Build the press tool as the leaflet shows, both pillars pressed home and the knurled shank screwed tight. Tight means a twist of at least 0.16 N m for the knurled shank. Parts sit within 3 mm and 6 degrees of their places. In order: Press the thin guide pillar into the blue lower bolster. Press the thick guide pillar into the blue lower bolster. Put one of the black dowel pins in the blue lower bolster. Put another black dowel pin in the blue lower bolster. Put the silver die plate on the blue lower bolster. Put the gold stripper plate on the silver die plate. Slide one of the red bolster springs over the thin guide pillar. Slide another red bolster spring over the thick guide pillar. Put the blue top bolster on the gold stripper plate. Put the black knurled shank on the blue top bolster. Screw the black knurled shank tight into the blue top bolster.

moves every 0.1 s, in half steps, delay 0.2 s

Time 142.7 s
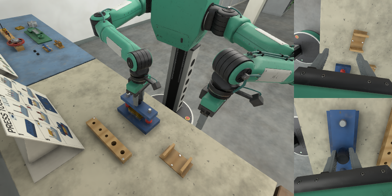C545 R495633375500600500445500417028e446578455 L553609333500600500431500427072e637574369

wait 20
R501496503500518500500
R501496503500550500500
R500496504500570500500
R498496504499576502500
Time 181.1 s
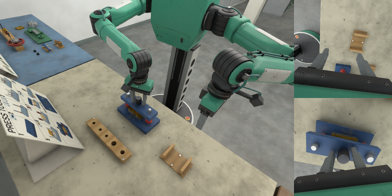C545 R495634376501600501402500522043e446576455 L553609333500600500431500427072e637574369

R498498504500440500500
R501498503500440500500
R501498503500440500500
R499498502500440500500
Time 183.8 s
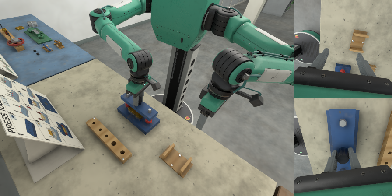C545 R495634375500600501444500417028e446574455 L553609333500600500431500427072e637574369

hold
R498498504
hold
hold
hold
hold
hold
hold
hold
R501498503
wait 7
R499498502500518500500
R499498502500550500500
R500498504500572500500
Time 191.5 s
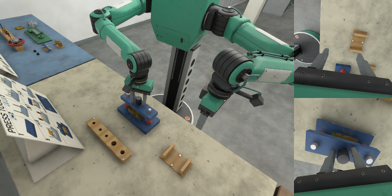C545 R495634375501600501401500516043e446575455 L553609333500600500431500427072e637574369

R500498504500440500500
R501498503500440500500
R499498502500440500500
R501496503500440500500
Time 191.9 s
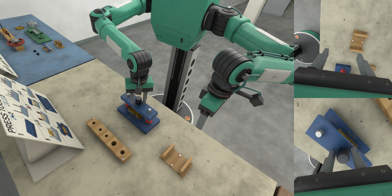C545 R495634376500600501404500471043e446574455 L553609333500600500431500427072e637574369

R500498504500440500500
R498498504498440499500
R499498502498440499500
R499498502500452500500
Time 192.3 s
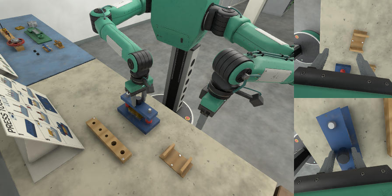C545 R495634376499600501428500431043e446574455 L553609333500600500431500427072e637574369

hold
R500498504500496500500
hold
hold
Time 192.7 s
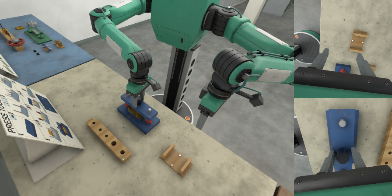C545 R495634375499600501444500417043e446574455 L553609333500600500431500427072e637574369

R499498502
hold
hold
hold
R500498504500500500496
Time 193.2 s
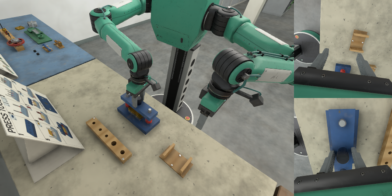C545 R495634375499600501444500417043e446574455 L553609333500600500431500427072e637574369

hold
R499498502500500500496
R499496502500500500496
R500496504500500500496
R500498504500500500496
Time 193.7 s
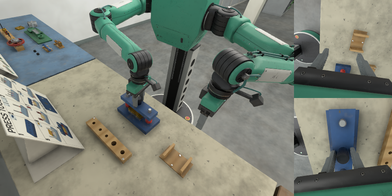C545 R494634375499600501444500417035e446574455 L553609333500600500431500427072e637574369

R498498504500500500496
R501498503498500499496
R501498503498500499496
R501498503500500500496
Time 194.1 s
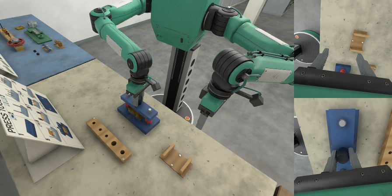C545 R494634375499600501444500417028e446574455 L553609333500600500431500427072e637574369

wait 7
R498498504
hold
hold
hold
hold
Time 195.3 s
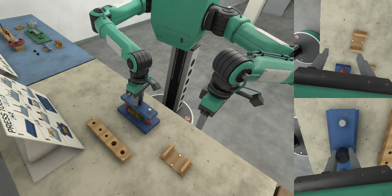C545 R494634375500600501444500417028e446574455 L553609333500600500431500427072e637574369

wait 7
R500498504500518500500
R500498504500550500500
R500498504500570500500
R500498504500576500500
R501498503500578500500
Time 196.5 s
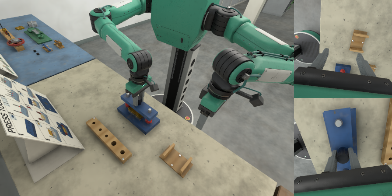C545 R494634376500600501425500434028e446574455 L553609333500600500431500427072e637574369

R501498503500580500500
R501498503500578500500
R501498503500578500500
R500498504500578500500
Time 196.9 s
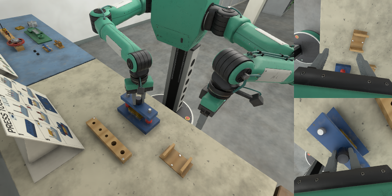C545 R495634376500600501401500487028e446574455 L553609333500600500431500427072e637574369

R500498504500578500500
R499498502500578500500
R501498503500578500500
R501498503500578500500
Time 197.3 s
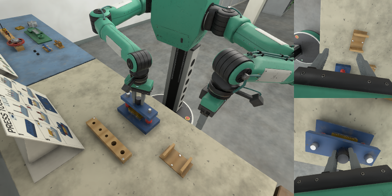C545 R495634376500600501411500545028e445575455 L553609333500600500431500427072e637574369

R499498502500578500500
R499498502500578500500
R501498503500578500500
R501498503500578500500
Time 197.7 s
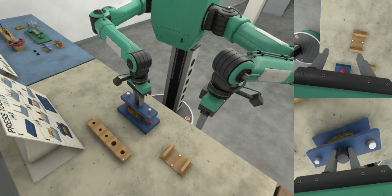C545 R495634375501600500451500587028e445575455 L553609333500600500431500427072e637574369

R499498502500578500500
R499498502500578500500
R499498502500578500500
R500498504500578500500
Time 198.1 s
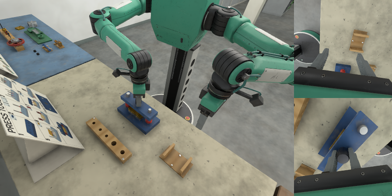C545 R495634375501600500509500600028e445576455 L553609333500600500431500427072e637574369

R500498504500560500500
R500498504500530500500
hold
hold
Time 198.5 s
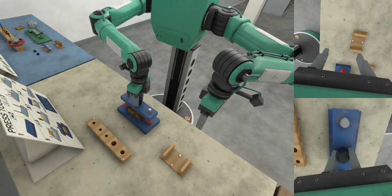C545 R495634375501600500555500584028e445576455 L553609333500600500431500427072e637574369

R500498504500500500515
hold
hold
hold
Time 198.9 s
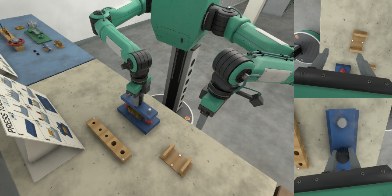C545 R495634375500600499556500583038e445576455 L553609333500600500431500427072e637574369

R499498502
hold
hold
hold
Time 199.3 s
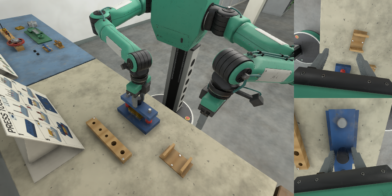C545 R495634375500600500556500583043e445576455 L553609333500600500431500427072e637574369

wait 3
R501498503500500500496
hold
R500498504500500500496
hold
R498498504500500500496
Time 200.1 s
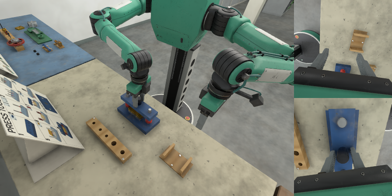C545 R495634375500600500556500583035e445576455 L553609333500600500431500427072e637574369

hold
R499498502500500500496
hold
R501498503498500499496
